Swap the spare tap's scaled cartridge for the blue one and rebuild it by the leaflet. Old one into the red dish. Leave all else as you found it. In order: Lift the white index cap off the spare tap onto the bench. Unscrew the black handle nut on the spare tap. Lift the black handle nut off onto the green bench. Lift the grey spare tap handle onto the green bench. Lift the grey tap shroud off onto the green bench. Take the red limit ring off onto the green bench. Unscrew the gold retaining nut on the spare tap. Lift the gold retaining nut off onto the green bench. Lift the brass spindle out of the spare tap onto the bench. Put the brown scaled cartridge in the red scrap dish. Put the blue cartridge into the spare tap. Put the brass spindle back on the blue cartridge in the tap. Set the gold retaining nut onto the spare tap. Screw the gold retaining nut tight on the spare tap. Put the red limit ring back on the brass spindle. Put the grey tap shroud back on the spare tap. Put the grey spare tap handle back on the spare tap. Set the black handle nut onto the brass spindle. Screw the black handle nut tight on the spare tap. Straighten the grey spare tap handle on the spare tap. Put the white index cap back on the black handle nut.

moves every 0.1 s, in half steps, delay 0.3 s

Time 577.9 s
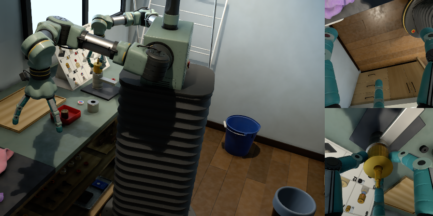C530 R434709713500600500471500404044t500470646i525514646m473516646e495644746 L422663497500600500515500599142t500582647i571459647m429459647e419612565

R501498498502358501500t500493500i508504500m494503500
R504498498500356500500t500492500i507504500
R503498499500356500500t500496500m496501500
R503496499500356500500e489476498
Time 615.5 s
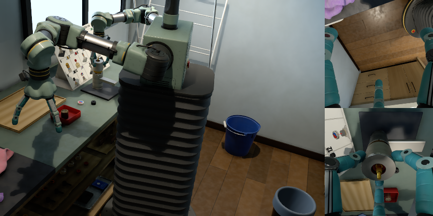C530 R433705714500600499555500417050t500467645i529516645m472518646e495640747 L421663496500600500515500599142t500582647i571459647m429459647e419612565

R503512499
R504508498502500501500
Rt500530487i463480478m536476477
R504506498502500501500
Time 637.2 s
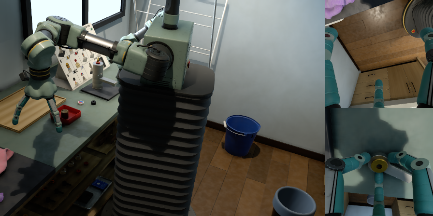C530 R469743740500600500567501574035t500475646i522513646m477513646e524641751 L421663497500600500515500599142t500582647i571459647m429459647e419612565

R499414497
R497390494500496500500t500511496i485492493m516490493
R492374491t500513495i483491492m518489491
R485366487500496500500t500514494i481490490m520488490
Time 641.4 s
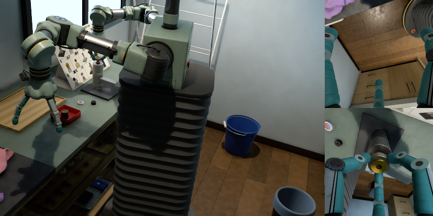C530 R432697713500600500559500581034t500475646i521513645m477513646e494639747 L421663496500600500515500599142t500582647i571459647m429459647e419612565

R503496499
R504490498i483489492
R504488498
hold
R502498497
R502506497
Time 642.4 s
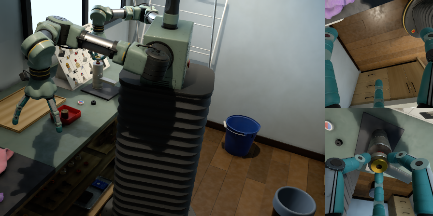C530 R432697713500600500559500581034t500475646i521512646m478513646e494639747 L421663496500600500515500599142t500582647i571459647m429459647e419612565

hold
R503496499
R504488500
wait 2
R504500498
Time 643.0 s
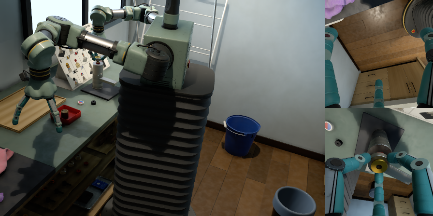C530 R432697713500600500559500581034t500475646i521512646m478513646e494639747 L421663496500600500515500599142t500582647i571459647m429459647e419612565

R504504498
R504508498
hold
R501502498
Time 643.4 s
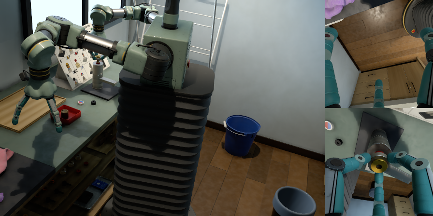C530 R432696713500600500559500581034t500475646i521512646m478513646e495639747 L421663497500600500515500599142t500582647i571459647m429459647e419612565

hold
hold
hold
R504508498
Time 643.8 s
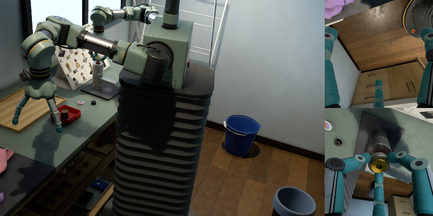C530 R433698713500600500559500581034t500475646i521512646m478513646e495639747 L421663497500600500515500599142t500582647i571459647m429459647e419612565

R504518498t500511496i486493494m515491493
R503518499t500504498i495497498m505497498
R501508498t500499500i501500500m499500500
Rt500498500i502501500m498501500
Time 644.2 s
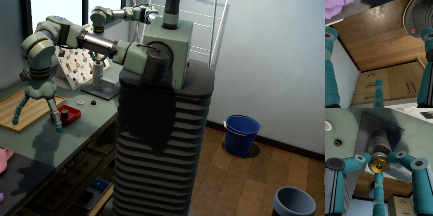C530 R433699713500600500559500581034t500475646i521512646m478513646e495639747 L421663496500600500515500599142t500582647i571459647m429459647e419612565

Rt500497500i503501500m498502500
Rt500496500i503502500m497502500
Rt500494500i506504500m495503500
Rt500494500
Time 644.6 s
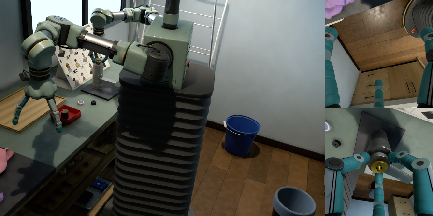C530 R433701713500600500559500581038t500473646i523513646m476514646e495641747 L421663496500600500515500599142t500582647i571459647m429459647e419612565

Ri504502500
Rt500498501
R501494498
R501484498
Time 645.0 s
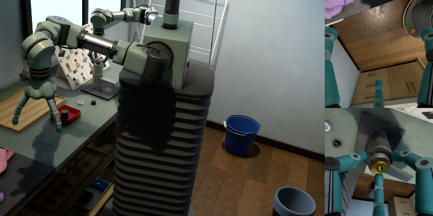C530 R433701713500600500559500581051t500466646i529517646m471517646e495641747 L421663496500600500515500599142t500582647i571459647m429459647e419612565

R501472498t500504500i497498500m503498500
R502454497500498500500t500505500
R503442495500494500500t500505500i496498501m503498501
R504438484500480500500t500504500i497498501m503498501
R505444468500466500500t500503499i497498499m503498499
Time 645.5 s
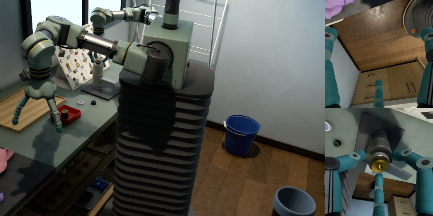C530 R432700713500600500559500581053t500465647i530517646m470517646e495640747 L421663496500600500515500599142t500582647i571459647m429459647e419612565

R504462445500452500500t500509497i490494496m510494496
R502482425500444500500t500500501i499500500m501499500
R503508410500438500500t500498501
R504528401500432500500
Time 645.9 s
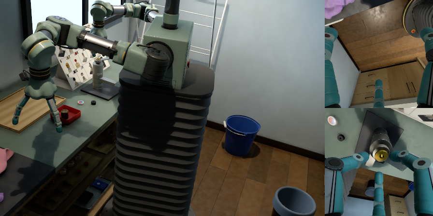C530 R433689711500600500550500586042t500472646i525514647m475515647e494636747 L421663497500600500515500599142t500582647i571459647m429459647e419612565

R506546402500428500500
R507558407500424500500
R507568416500422500500
R507576423499422502500
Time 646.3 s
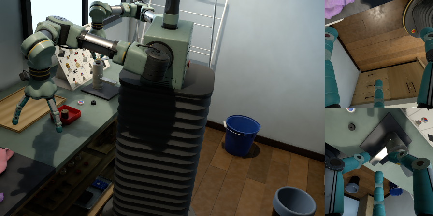C530 R433689697500600500516500599039t500473647i523514646m476513646e486635743 L421663496500600500515500599142t500582647i571459647m429459647e419612565

R507584432499422502500
R506590441499424502500
R504592454500426500500
R504590465500430500500
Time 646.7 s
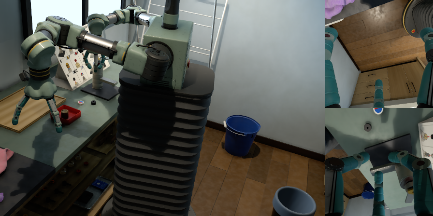C530 R434701682500600500469500595040t500472647i524514647m476514647e476641738 L421663496500600500515500599142t500582647i571459647m429459647e419612565

R501578478500434500500
R503566486500438500500
R503548495499446502500
R504536498499456502500
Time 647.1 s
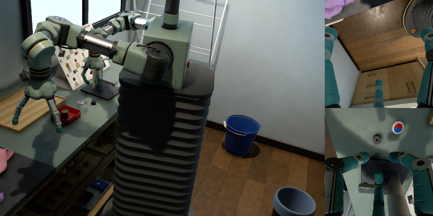C530 R434717673500600500430500572040t500472647i524514647m476514647e470648732 L421663496500600500515500599142t500582647i571459647m429459647e419612565

R503518499500472500500
hold
hold
hold
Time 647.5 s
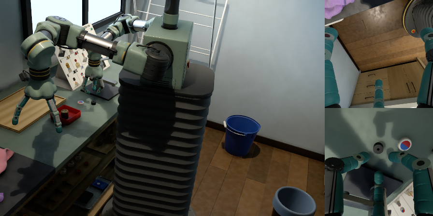C530 R434727671500600500411500546040t500472647i524514647m476514647e468651730 L421663496500600500515500599142t500582647i571459647m429459647e419612565

hold
R502498501
hold
R502500504
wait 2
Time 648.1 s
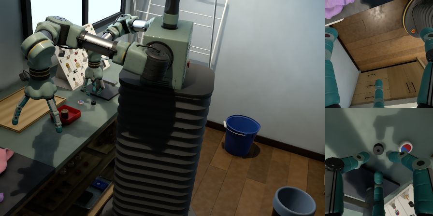C530 R434729671500600500408500538040t500472647i524514647m476514647e468651730 L421663496500600500515500599142t500582647i571459647m429459647e419612565

hold
R502512497
R503530495
R503552495
R505562496
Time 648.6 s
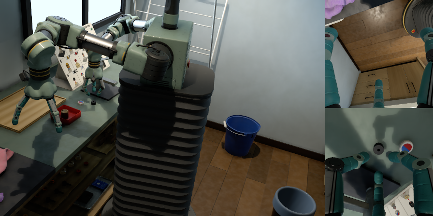C530 R434729672500600500408500538040t500472647i524514647m476514647e468652730 L421663496500600500515500599142t500582647i571459647m429459647e419612565

R502558497499500502500
R504544498t500504500i496498500m504498500
R501524498t500505500i496497500
R503508499500502500500t500505500i496497500m505498500
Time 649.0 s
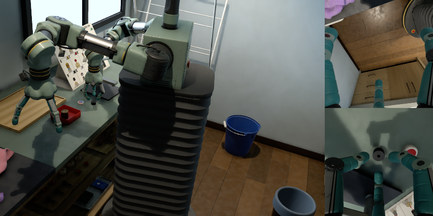C530 R434737671500600500408500538040t500472647i524514647m476514647e468656729 L421663496500600500515500599142t500582647i571459647m429459647e419612565

Rt500505500i496497500m505498500
R503498499500500500500t500505500i495497500m504497500
Rt500505500m504497500
Rt500505500i495497500m504497500
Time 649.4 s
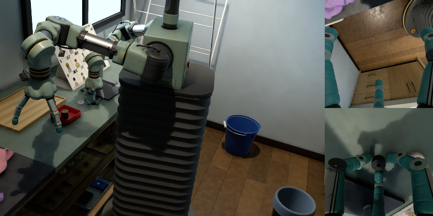C530 R434743671500600500408500539031t500477647i520512647m479512647e469660727 L421663496500600500515500599142t500582647i571459647m429459647e419612565

Rt500504499i495497498m505497498
Rt500511494i485491491m515491491
Rt500519489i476486484m524486484
R501494498t500521488i474485482m526485482
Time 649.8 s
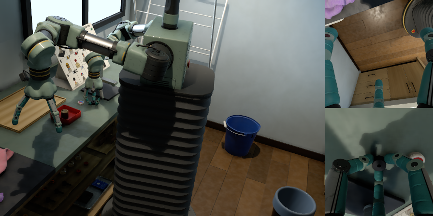C530 R435743671500600500408500539023t500481647i517510647m483510647e469660727 L421663496500600500515500599142t500582647i571459647m429459647e419612565

R501482498i475486483m525486483
R501462498
R502438504500498500500
R501416510t500519489
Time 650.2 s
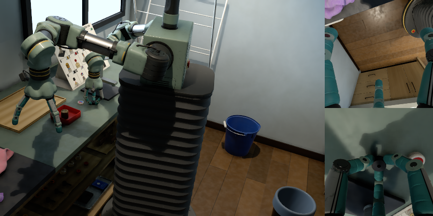C530 R435743671500600500408500539019t500483646i515508646m485509646e469660727 L421663496500600500515500599142t500582647i571459647m429459647e419612565

R501394522
R500382532500498500500e515432530
R501376547500496500500e529428537
R501378558
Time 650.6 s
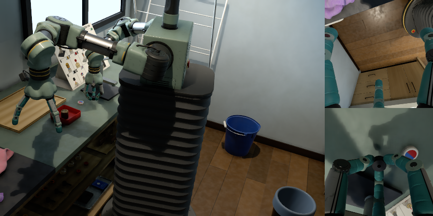C530 R435734671500600500407500538019t500483646i515509646m485509646e469654729 L421663496500600500515500599142t500582647i571459647m429459647e419612565

R501382570500496500500
R501388579
R500396588501496498500
R501404595501496498500
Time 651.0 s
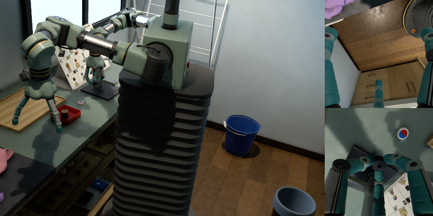C530 R434714679500600500407500536019t500483646i516509646m485509646e474642736 L421663496500600500515500599142t500582647i571459647m429459647e419612565

R500418601
R501436602500496500500
R500466592
R500494576502496501500
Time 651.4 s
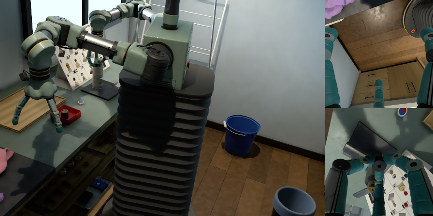C530 R434695694500600500406500534019t500483645i516509646m485509646e484630743 L421663496500600500515500599142t500582647i571459647m429459647e419612565

R501516547t500519490i474486482m524485483
R500522523
R501518505
hold
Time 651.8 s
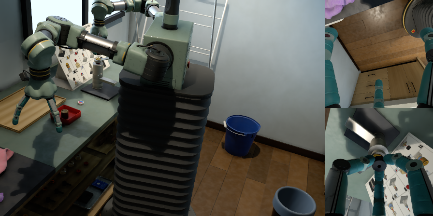C530 R434688710500600499405500532019t500483645i516509646m485509646e495626747 L422663496500600500515500599142t500582647i571459647m429459647e419612565

hold
hold
hold
hold
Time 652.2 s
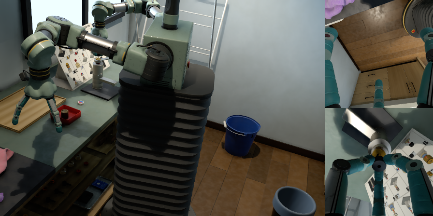C530 R433691714500600500405500532019t500483646i515509646m484509646e496628747 L421663497500600500515500599142t500582647i571459647m429459647e419612565

R500496496
hold
hold
R502496497
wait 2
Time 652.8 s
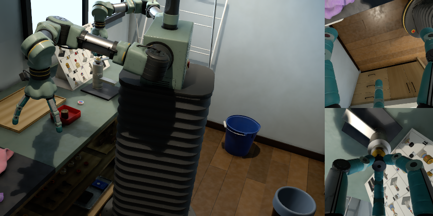C530 R433691714500600500405500532019t500483646i515509646m484509646e496628747 L421663497500600500515500599142t500582647i571459647m429459647e419612565

R502504497
R502512497
R502516497
R501514498
R501508498
hold
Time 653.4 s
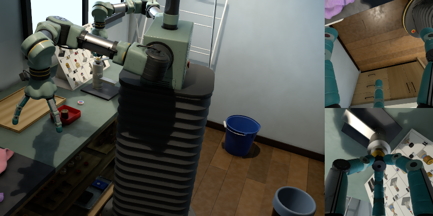C530 R433692713499600500405499532019t500483646i515509646m484509646e495628747 L421663496500600500515500599142t500582647i571459647m429459647e419612565

hold
hold
R504506498t500520489i473485481m526484482
R504516498t500521488i471485479m528484480
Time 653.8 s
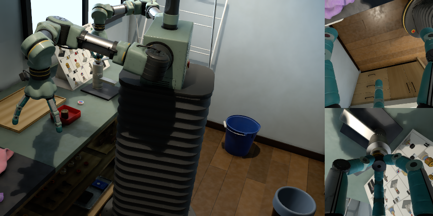C530 R433694713500600500405500532019t500483646i515509646m484509646e495629747 L421663496500600500515500599142t500582647i571459647m429459647e419612565

R504516498500506500500
R501508498500522500500
R501506498498562499500
R501506498498604499500
R501506498498632499500
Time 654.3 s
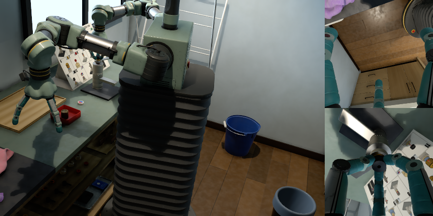C530 R433696713499600500405499532019t500483645i515509646m484509646e495630747 L421663496500600500515500599142t500582647i571459647m429459647e419612565

R501506498501644498500
R501506498501646498500
R501506498498646499500
R501506498498646499500
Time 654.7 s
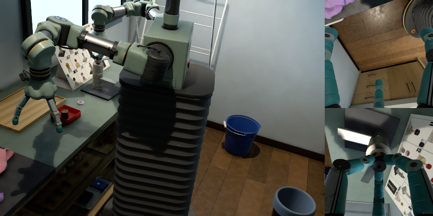C530 R433696713499600500433500574019t500484645i515509646m485509646e495631747 L421663496500600500515500599142t500582647i571459647m429459647e419612565

R503506499498646499500
R503506499500646500500
R503506499500646500500
R503506499500646500500
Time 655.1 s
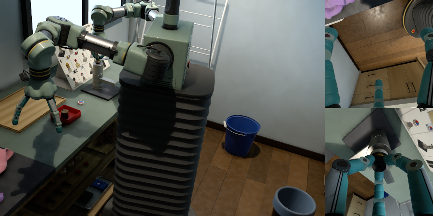C530 R433696713500600500515500599019t500484645i515509646m485509646e495634747 L421663496500600500515500599142t500582647i571459647m429459647e419612565

R502506501500646500500
R502506501500646500500
R503506499498646499500
R503506499498646499500
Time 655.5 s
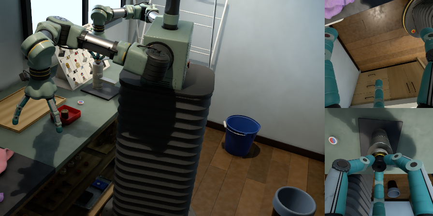C530 R433696713499600500586501552019t500484645i515509646m485509646e495637747 L421663496500600500515500599142t500582647i571459647m429459647e419612565

R503506499498646499500
R503506499500646500500
R503506499500646500500
R504506498501646498500
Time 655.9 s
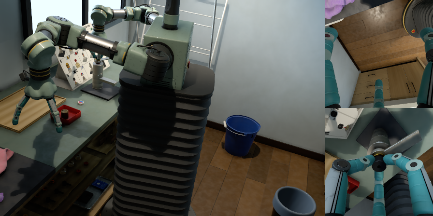C530 R433696713499600500597501477019t500484645i515509646m485509646e495641747 L421663496500600500515500599142t500582647i571459647m429459647e419612565

R504506498498646499500
R504506498498646499500
R504506498500646500500
R504506498501646498500
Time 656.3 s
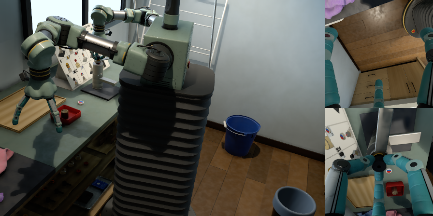C530 R433696714499600500534500406019t500483645i515509646m485509646e495644746 L421663496500600500515500599142t500582647i571459647m429459647e419612565

R504506498500646500500
R504506498498646499500
R504506498498638499500t500516492i478488486m522486486
R503500499498596499500t500506497i492496496m508495496
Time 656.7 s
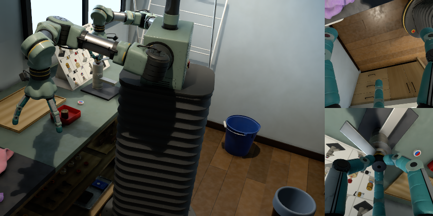C530 R433696713499600500449500414019t500483645i515509646m485509646e495649745 L421663496500600500515500599142t500582647i571459647m429459647e419612565

R501494498500540500500t500499500i501500500m499500500
R501492498500462500500t500498500i501501500m498501500
R501494498500404500500t500497500i502502500m498501500
R503496499502368501500t500497500i503502500m497502500
